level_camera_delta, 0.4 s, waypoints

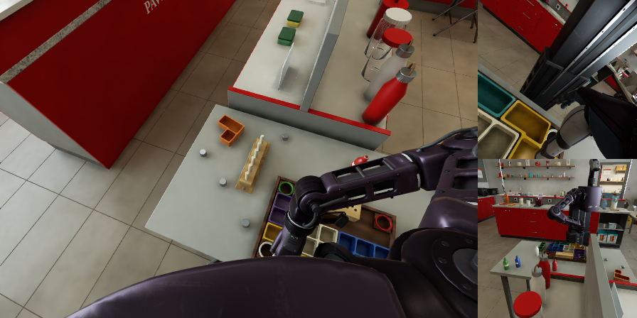R 123 596 57, 5 100 2, -43 4 -90, 80, tips 12 -7 104, 20 86 105, 5 86 105, -8 34 56, -18 33 50. Base. Camera 698, 0 88 48, 100 0 0

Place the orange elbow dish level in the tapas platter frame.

R433496513478537510501t499499499i501500500m500500500r500500501l500499500
